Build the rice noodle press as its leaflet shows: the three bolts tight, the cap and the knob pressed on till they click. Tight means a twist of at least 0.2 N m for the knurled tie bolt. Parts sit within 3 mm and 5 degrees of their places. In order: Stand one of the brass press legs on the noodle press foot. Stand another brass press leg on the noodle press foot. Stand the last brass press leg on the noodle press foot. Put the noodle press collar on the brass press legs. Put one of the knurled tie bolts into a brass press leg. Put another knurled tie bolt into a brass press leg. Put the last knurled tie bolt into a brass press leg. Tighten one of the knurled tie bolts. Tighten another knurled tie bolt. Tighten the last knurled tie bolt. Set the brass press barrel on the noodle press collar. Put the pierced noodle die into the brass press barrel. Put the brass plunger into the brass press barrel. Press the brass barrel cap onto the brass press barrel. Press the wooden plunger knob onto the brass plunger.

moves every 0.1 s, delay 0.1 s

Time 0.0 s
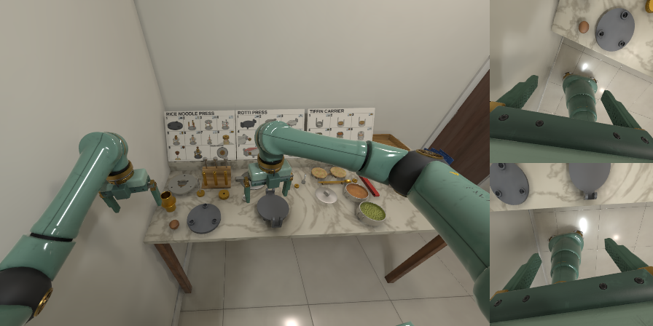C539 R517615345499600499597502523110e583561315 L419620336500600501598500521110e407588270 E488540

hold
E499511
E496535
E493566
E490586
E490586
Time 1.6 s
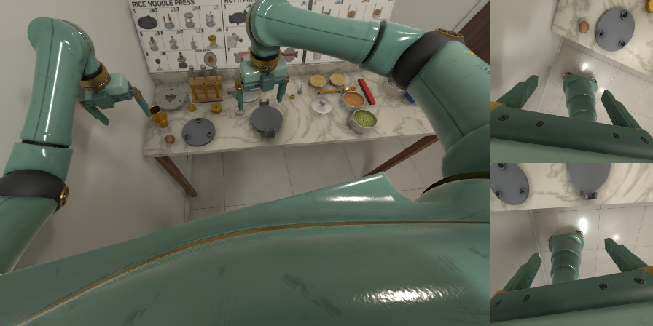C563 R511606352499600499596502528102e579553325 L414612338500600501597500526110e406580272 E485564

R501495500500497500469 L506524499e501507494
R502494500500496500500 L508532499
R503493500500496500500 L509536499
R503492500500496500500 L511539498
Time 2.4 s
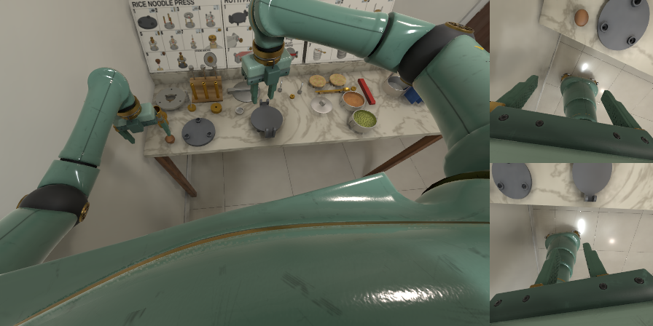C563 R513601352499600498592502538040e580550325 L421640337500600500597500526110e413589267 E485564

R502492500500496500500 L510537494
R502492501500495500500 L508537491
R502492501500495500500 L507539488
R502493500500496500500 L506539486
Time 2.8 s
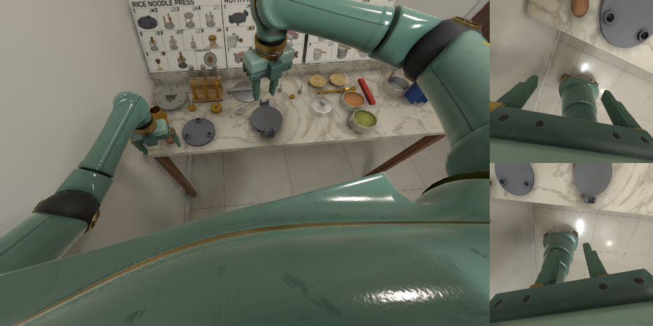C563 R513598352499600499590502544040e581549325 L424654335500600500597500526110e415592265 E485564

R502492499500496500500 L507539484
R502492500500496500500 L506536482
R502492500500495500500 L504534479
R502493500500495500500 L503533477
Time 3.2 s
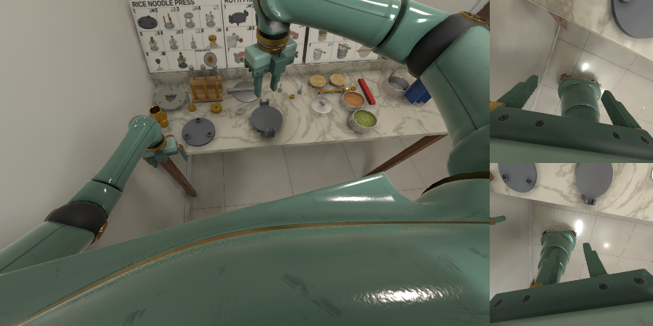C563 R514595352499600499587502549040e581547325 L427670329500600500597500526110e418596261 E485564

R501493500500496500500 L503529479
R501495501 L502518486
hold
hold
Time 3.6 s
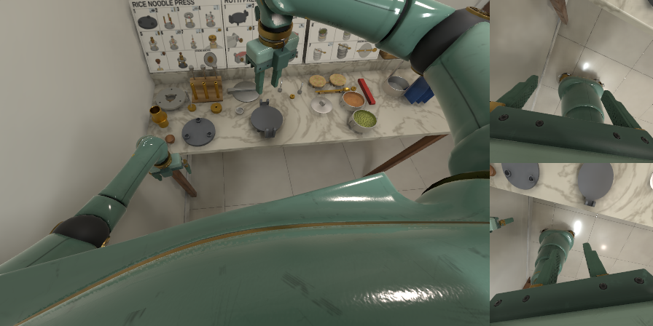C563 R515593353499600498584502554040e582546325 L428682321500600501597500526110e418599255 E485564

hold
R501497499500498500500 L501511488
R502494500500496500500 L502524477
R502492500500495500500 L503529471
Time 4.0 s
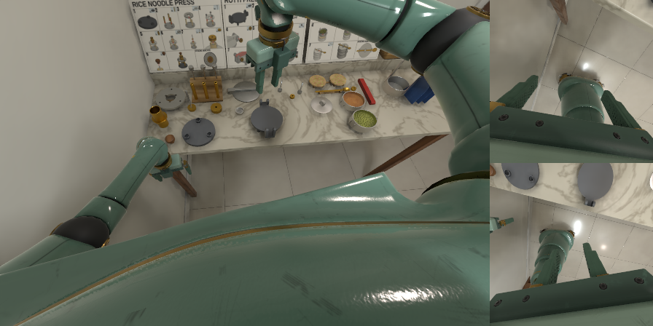C563 R515592353499600498584502555040e582546325 L428684319500600501597500526110e418600254 E485564

R502492500500496500500 L504527472
R503492500500496500500 L505526471
R503492500500496499500 L505525470
R502492500500495499500 L505523467
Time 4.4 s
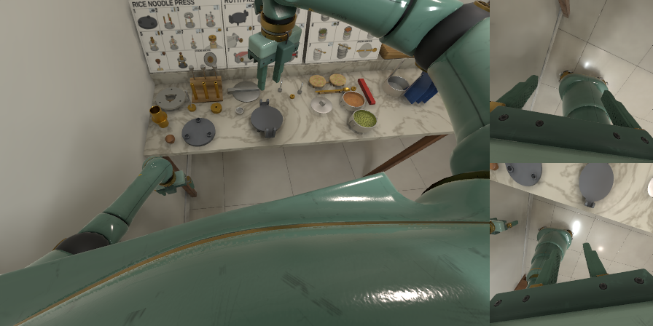C563 R516589353499600498580502560040e583544325 L430696307500600500597500526110e419604246 E485564

R501492499500495500500 L504521466
R502493500500496500500 L503521465
R503493500500496500500 L504520466
R503493500500496500500 L505519466
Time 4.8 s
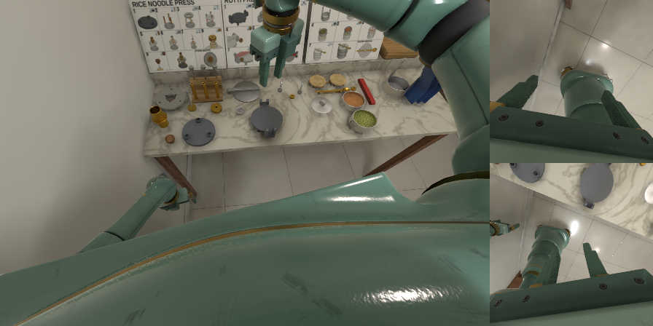C563 R517586353500600498576501565040e583542326 L432705294500600501597500526110e419606237 E485564

R502492500500495500500 L504518465
R502492500500495500500 L503516463
R502492500500496500500 L503515462e495501478
R502493500500496500500 L504515462
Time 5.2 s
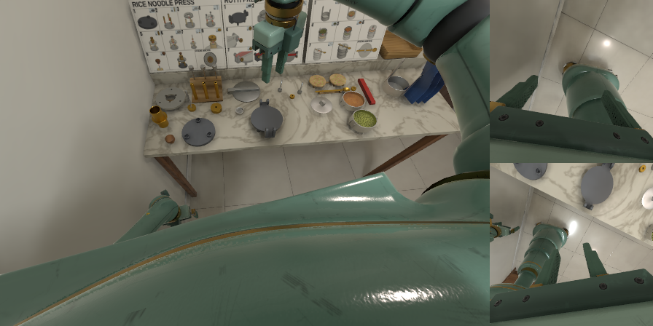C563 R518583353500600498571502570040e583541325 L434713279500600501597500526110e419608227 E485564

R502493501500496500500 L504515463
R502493501500496500500 L505514462
R502492500500495500500 L505513461
R502492500500495500500 L504512461
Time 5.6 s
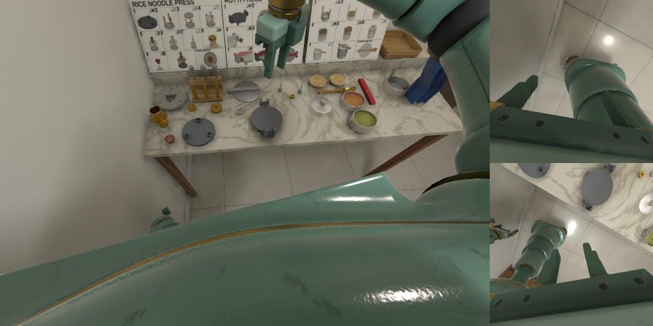C563 R518580354500600498567502574040e584539325 L435719263500600500597500526110e418608219 E485564

R502492500500496500500 L503512461
R502494500500497500500 L502511465
R502495500500497500500 L502509472
R501496500500497500500 L501506480
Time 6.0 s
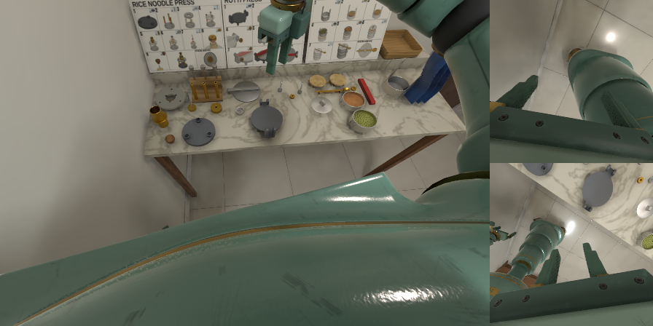C563 R519577354500600498562502578040e584537325 L437724248500600501597500526110e419608211 E485564

R501497500 L501504487
R500498500 L501502494
hold
hold
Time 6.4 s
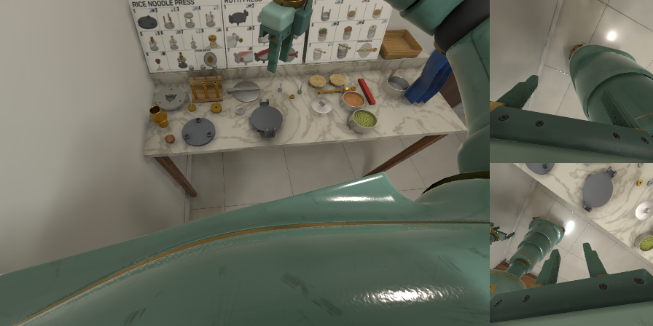C563 R519576354500600498560502580040e585537325 L437726241500600501597500526110e420608208 E485564

L500499500
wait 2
L500500500
R500502500 L501503500
R500507500e501502500 L502507501e504508500
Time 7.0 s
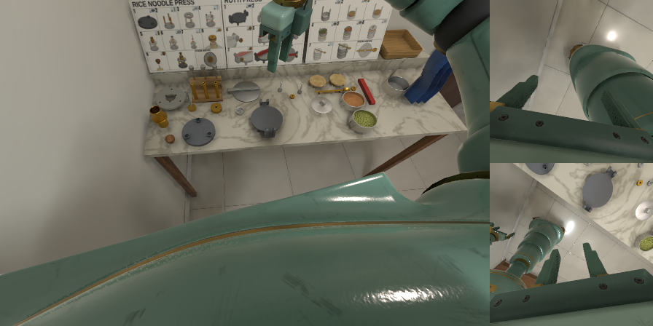C563 R519576354500600498560502580040e584537325 L437726241500600501597500526110e420608208 E485564

R501513500e502503500 L501512501e504514497
R501517500e503507500 L500517500e503519495
R500520500e502511501 L500521499e505522497
R500525499e502515501 L500525499e507523500
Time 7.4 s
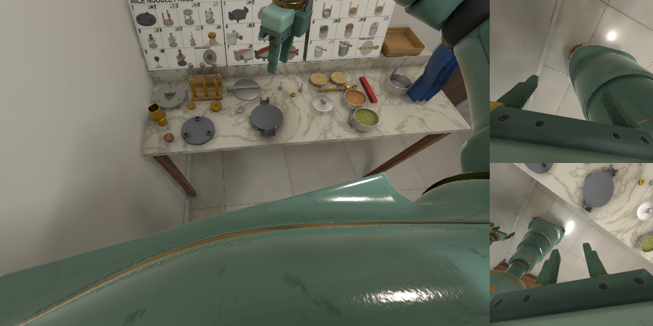C563 R520576354500600498560502580040e585534325 L438726241500600501597500526110e422608207 E485564

R500526500e502517501 L500526499e507523502
R500524500e501517501 L500523500e504522501
R500521500e501517501 L500521500e503521499
R500520499e501517502 L500521500e503521499
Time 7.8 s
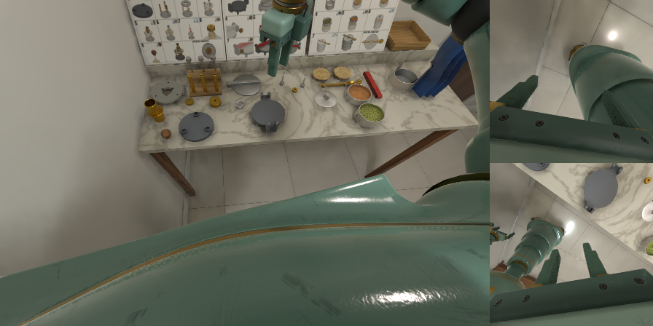C563 R520578353500600498560502580040e586532324 L438728240500600500597500526110e425609206 E485564

R500522499e501518502 L500522499e503522500
R500521500e501517502 L500520499e502521499
R500519500e500516502 L500519500e501520498
R500520500e501518502 L500521500e502521500
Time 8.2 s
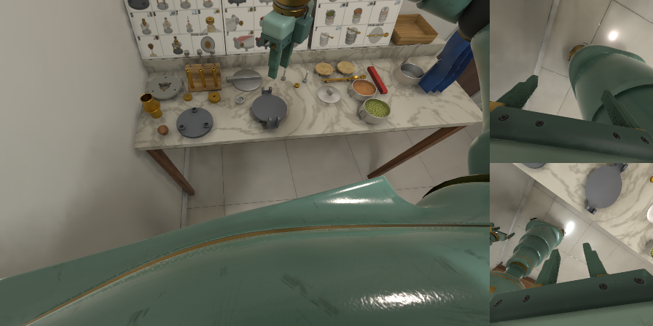C563 R520578351500600498560502580040e587530324 L439728239500600500597500526110e426609205 E485564

R500520500e501518502 L500521500e502521499
R500520500e501518502 L500520500e501521498
R500521500e501518503 L501520500e501521498
R500522500e501519503 L500522499e502522500
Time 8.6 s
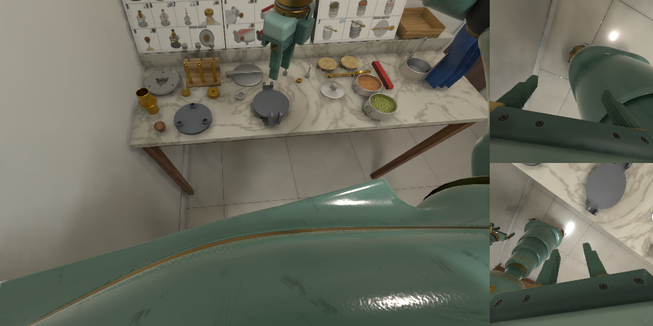C563 R520578350500600498560502580040e588529323 L439728237500600501597500526110e427609203 E485564

R500522500e501519503 L500522499e502522500
R500521499e501519503 L500521499e502521500
R500520499e501518503 L500520500e502521500
R501520500e501518503 L500519500e502520499
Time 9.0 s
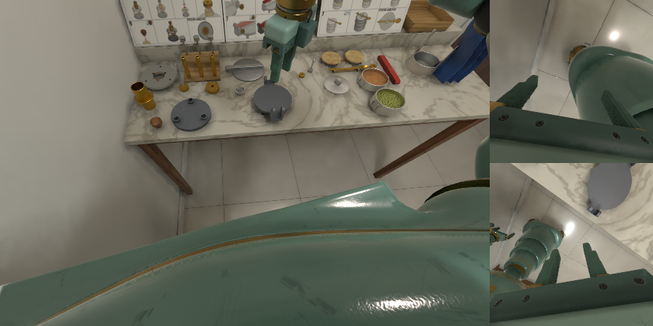C563 R521578348500600498560502580040e589528322 L440728235500600500597500526110e428609201 E485564

R501520500e501518503 L500520500e502520500
R500519500e501517504 L500520500e502520500
R500519499e500516504 L500519501e502520499
R500519499e501517504 L500519500e503520499
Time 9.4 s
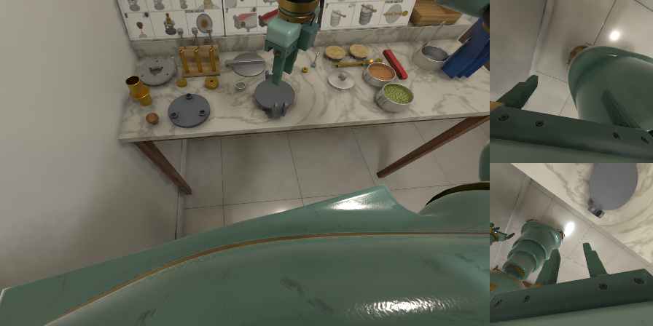C563 R522578345500600498560502580040e591527321 L440728232500600500597500526110e430609198 E485564

R500517499e501515504 L500518500e503519498
R500513499e501513503 L500514500e502518494
R500508499e500507502 L500509501e503513494
Le503505497
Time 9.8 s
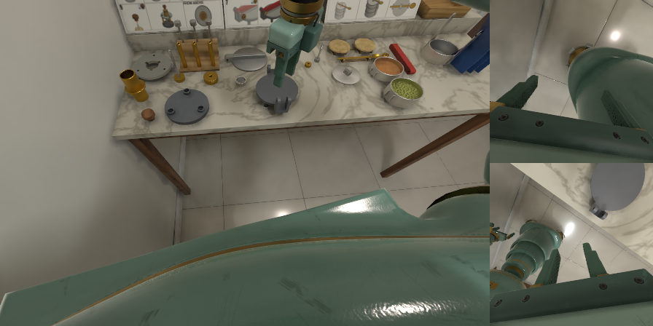C563 R523576342500600498560502580040e592524319 L441726230500600500597500526110e432608194 E485564

hold
hold
hold
hold
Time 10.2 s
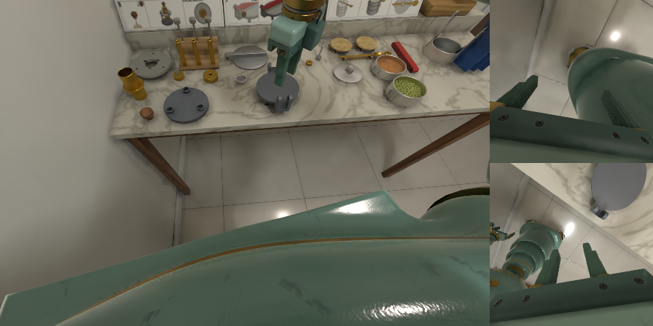C563 R523575342500600498560502580040e592523319 L441726230500600501597500526110e433607193 E485564

hold
B502500501
B504499503
B507497506
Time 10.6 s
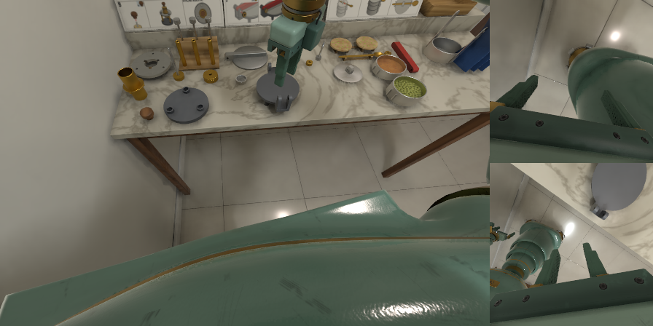C563 R523575342500600498560502580040e592523319 L441726230500600501597500526110e432607193 E485564

B511496508
B514496510
B517495512
B520494515
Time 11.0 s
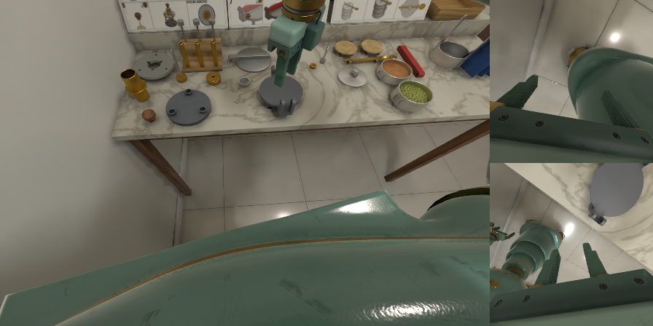C563 R523576342500600498560502580040e592523319 L441726230500600501597500526110e432607193 E485564

B523493517
B525493519
B527492520
B529491521
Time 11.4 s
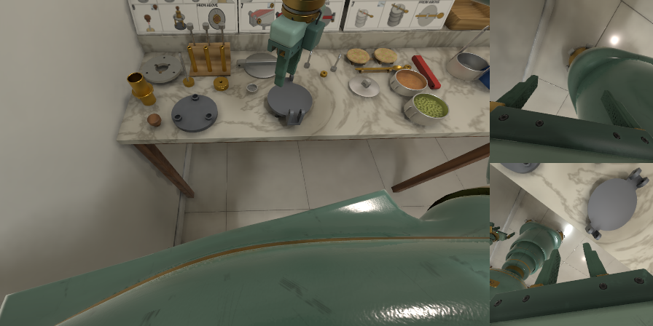C563 R523576342500600498560502580040e591523321 L441726229500600501597500526110e433607194 E485564

B532491523
B533491524
B534490525
B535489525
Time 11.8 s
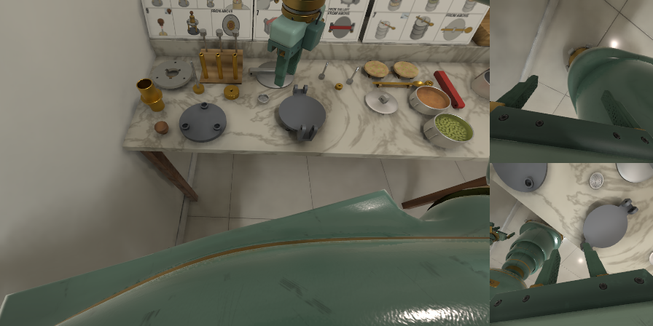C563 R523576342500600498560502580040e592523319 L441726229500600501597500526110e432607193 E485564

B536489526
B536490526
B536490527
B536490526
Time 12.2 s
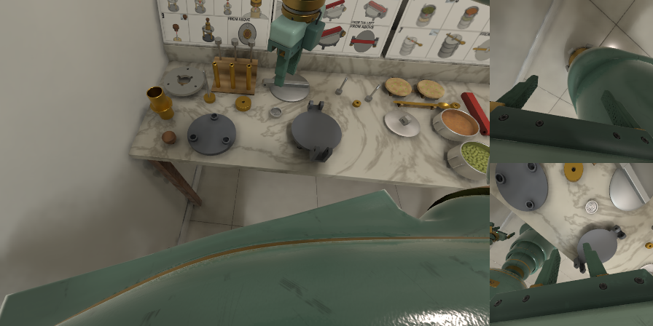C563 R523576342500600498560502580040e592523319 L441726229500600501597500526110e432607193 E485564

B535490526
B534490525
B533490524
B532491523
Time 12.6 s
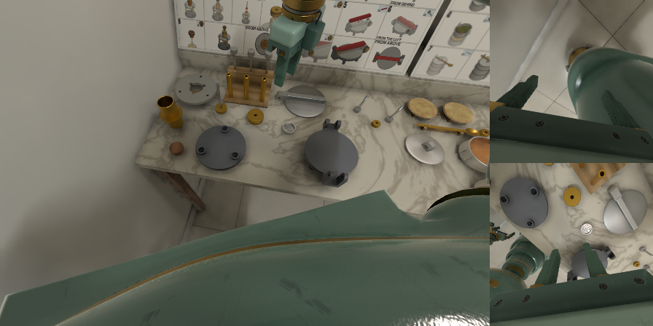C563 R523576342500600498560502580040e591523322 L441726229500600501597500526110e433607194 E485564

B530491522
B528492520
B526492519
B523493517
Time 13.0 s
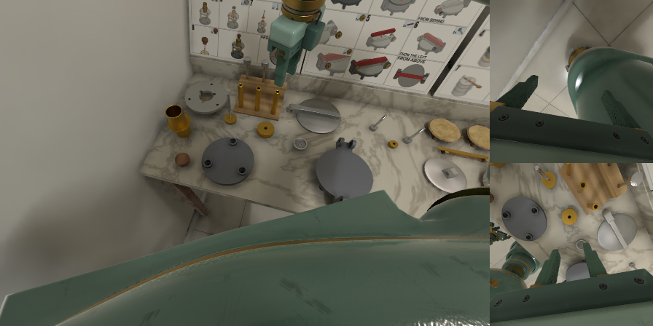C563 R523576342500600498560502580040e592523319 L441726229500600501597500526110e433607193 E485564

B520494515
B517495513
B514496511
B511497508
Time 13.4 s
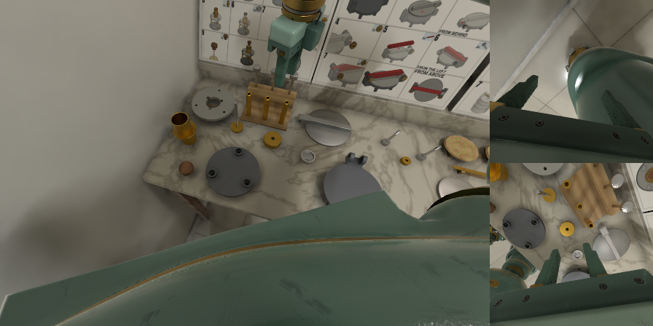C563 R523576342500600498560502580040e592523320 L441726229500600501597500526110e433607193 E485564

B508497505
B505498503
hold
hold
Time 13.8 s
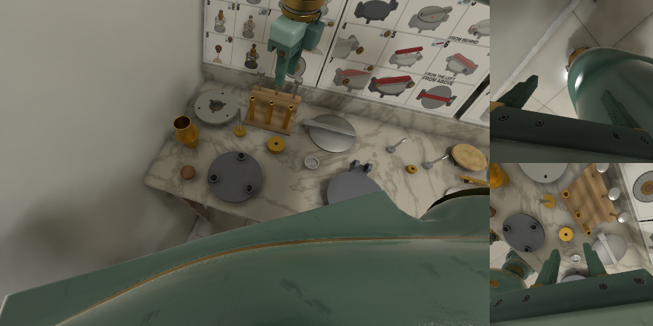C563 R523576342500600498560502580040e592523319 L441726229500600501597500526110e433607193 E485564

R501503500500500500496
R503508502
R506514504
R509518504
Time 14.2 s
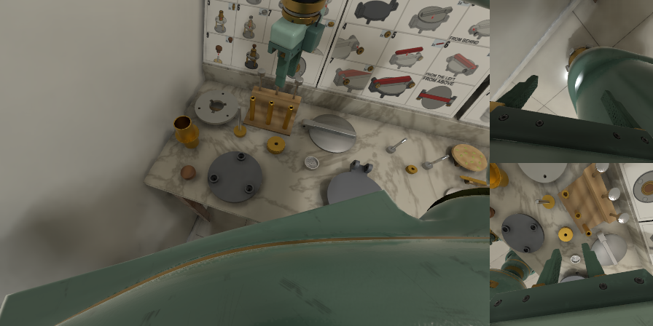C563 R523577342500600498560502580036e592524319 L441726229500600501597500526110e433607193 E485564

R511523505
R512528506500501500500
R513530508
R514530509
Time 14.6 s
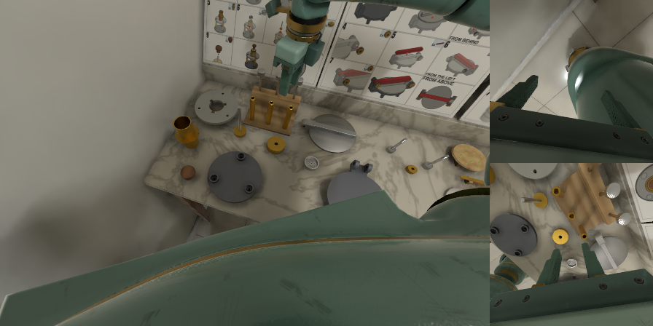C563 R527587344500600498561502579036e595530318 L441726229500600501597500526110e433607193 E485564

R512527507
R510523506
R507516504
R504510502
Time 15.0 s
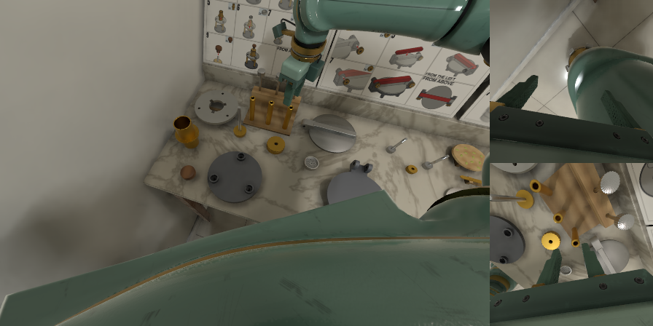C563 R533599348500600498561502579036e598537316 L441726229500600501597500526110e433607193 E485564

R502505501
hold
hold
hold
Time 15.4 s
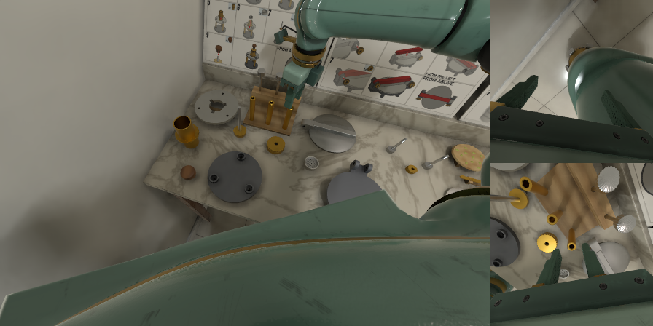C563 R534601349500600498561502579036e599538316 L441726229500600501597500526110e433607193 E485564

R500501499
R500504499
R500509499
R500512499
R500515500
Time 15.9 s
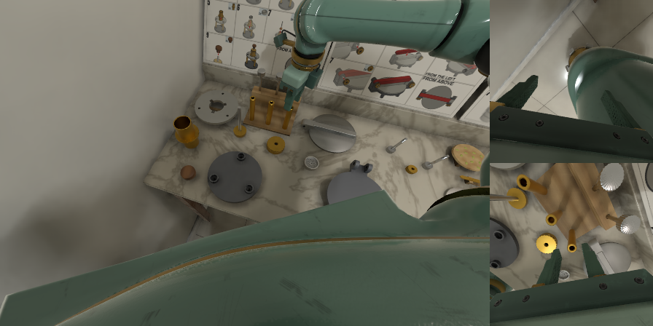C563 R534604348500600498561502579036e598539316 L441726229500600501597500526110e433607193 E485564

R500517499
R500518499
R500517500501501499500
R500515500
